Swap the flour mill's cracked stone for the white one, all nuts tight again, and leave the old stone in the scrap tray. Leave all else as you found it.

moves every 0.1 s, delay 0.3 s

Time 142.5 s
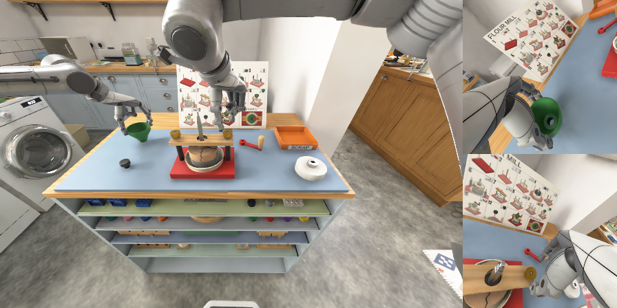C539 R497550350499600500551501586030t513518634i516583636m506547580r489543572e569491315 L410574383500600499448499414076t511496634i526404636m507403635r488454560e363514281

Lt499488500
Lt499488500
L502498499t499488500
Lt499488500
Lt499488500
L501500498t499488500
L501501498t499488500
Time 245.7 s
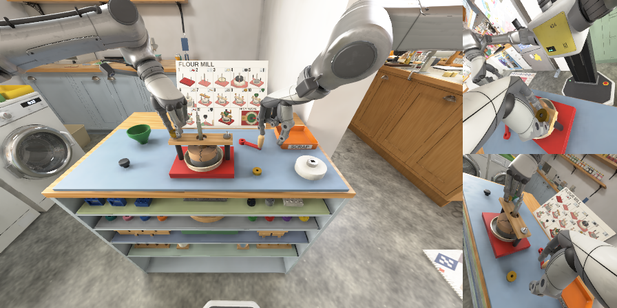C539 R527556341499600500444500583027t514520634i516581636m507547580r489543571e623502291 L458559350500600500422500563013t515471634i516430635m507453573r489456564e382514306

L499499499500494500500t501488497m500499498r500499498
L500499499500493500500t500488497m500499498
L500499499500493500500t500488497m500499499r500498499e498496496
L499499499500493500500t500488497i501512497
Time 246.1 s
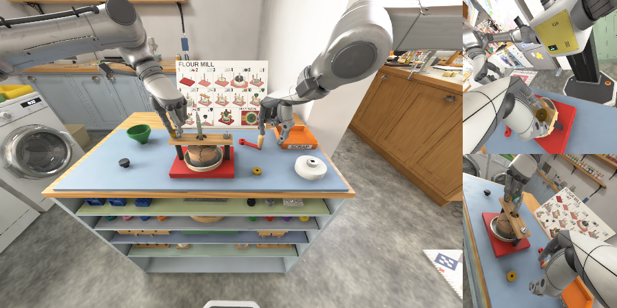C539 R527556341499600500444500583027t514520634i516581636m507547580r489543571e623502291 L458559350500600500419500558013t515470634i517430635m507453569r489455561e380514305

L500499499500494500500t500488497
L500499499500495500500t500489497
L500499499500496500500t500489497
Lt500489497
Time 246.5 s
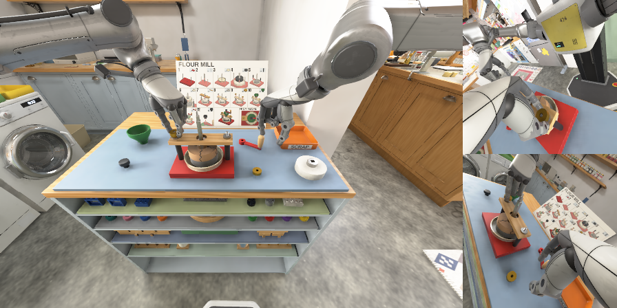C539 R527556341499600500444500583027t514520634i516581636m507547580r489543571e623502291 L458559350500600500414500550013t515470634i516430635m507452568r489453560e379513303

L500499499501498500500t500489497
L500499499501498500500t500489497
L500499499500501500500t500489497
Lt500489497
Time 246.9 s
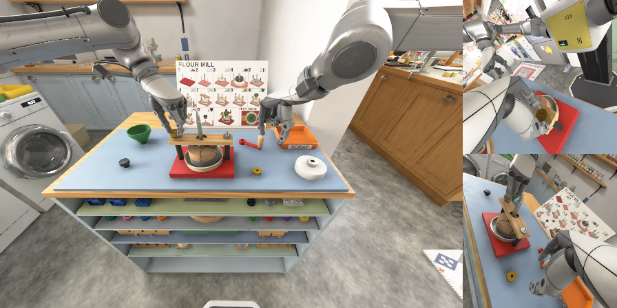C539 R527556341499600500444500583027t514520634i516581636m507547580r489543571e623502291 L458559350500600500412500547013t515470634i516430635m507452568r489453560e378513302

Lt500489497
Lt500489497
Lt500489497
L500499499500498500500t500489497
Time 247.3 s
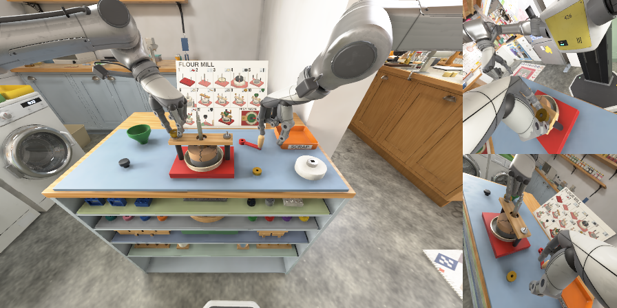C539 R527556341499600500444500583027t514520634i516581636m507547580r489543571e623502291 L458559350500600500412500547013t515470634i516430635m507452568r489453560e379513302

L500499499500493500500t499489498
L501499499500486500500t499490498
L500499499500473500500t499490498i502511497
L500500499500462500500t500489497e482489471
L499499498501456500500t500489497
L499499498501455500500t499489497i501510497
